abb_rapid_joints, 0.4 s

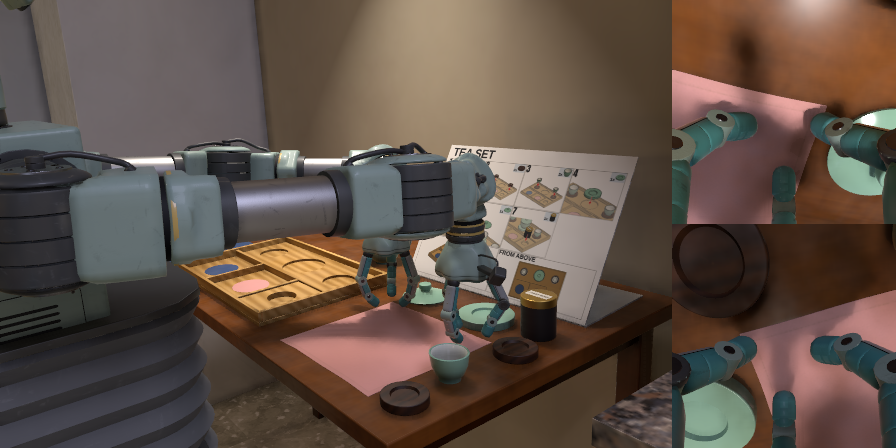R joints 87 15 -97 53 -118 98 53, 639 -136 26, -1 0 -100, -71 71 0, 44, tips 0 -30 147, 26 14 146, -26 15 146. L joints 83 5 -86 47 -131 105 53, 638 59 29, 0 0 -100, 71 71 0, 43, tips 0 29 147, 26 -15 147, -26 -15 147. Torso joints 305. Base. Camera -22 -787 442, 53 81 -24, 83 -56 -7
T_ROB_R: MoveAbsJ [86.9,15.0,-97.4,53.2,-117.6,98.1,53.5], vmax, fine, tool0;
T_ROB_R: g_MoveTo 43.6;
T_ROB_R: Set_thumb [0.0,-30.0,146.8];
T_ROB_R: Set_index [25.8,14.5,146.2];
T_ROB_R: Set_middle [-25.8,15.0,146.2];
T_ROB_L: MoveAbsJ [82.9,5.3,-86.4,46.9,-131.0,105.4,53.2], vmax, fine, tool0;
T_ROB_L: g_MoveTo 43.2;
T_ROB_L: Set_thumb [0.0,29.5,146.6];
T_ROB_L: Set_index [25.6,-14.9,146.9];
T_ROB_L: Set_middle [-25.6,-14.9,146.9];
Set_torso [305.0];
Set_base [0.0,0.0,0.0];

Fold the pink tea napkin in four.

T_ROB_R: MoveAbsJ [85.6,14.4,-97.4,52.0,-117.7,96.8,53.5], vmax, fine, tool0;
T_ROB_R: Set_thumb [0.0,-29.8,146.0];
T_ROB_R: Set_index [26.2,14.6,146.3];
T_ROB_R: Set_middle [-26.1,15.1,146.3];
T_ROB_L: MoveAbsJ [81.6,5.0,-86.4,46.0,-131.1,104.0,53.3], vmax, fine, tool0;
T_ROB_L: g_MoveTo 43.7;
T_ROB_L: Set_thumb [0.0,29.7,146.7];
T_ROB_L: Set_index [25.9,-14.9,147.1];
T_ROB_L: Set_middle [-25.9,-14.9,147.1];
Set_base [-0.1,0.1,0.0];
